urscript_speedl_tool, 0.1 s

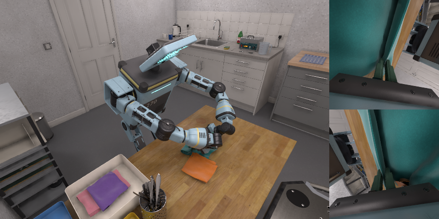R 140 867 866, -61 67 43, 55 74 -38, 9. L 238 870 996, -66 60 46, -49 -80 34, 7. Base. Camera 1651, -2 54 84, 100 4 0

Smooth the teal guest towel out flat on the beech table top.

speedl(in_tool([-0.001, 0.007, 0.003, 0.00, 0.00, 0.00]), a=5) # right
rq_move(237) # right
speedl(in_tool([0.000, 0.000, 0.000, 0.00, 0.00, 0.00]), a=5) # left
rq_move(241) # left
set_base([0.000, 0.000, 0.00])
